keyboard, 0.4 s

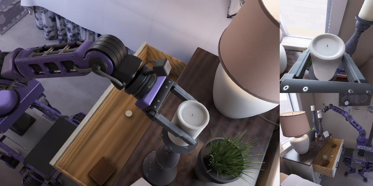R 147 484 186, 80 40 -44, -48 0 -88, 65. Camera 1221, 5 88 48, 100 -5 0

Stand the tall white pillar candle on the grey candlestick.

> d3 f15 w2 x10
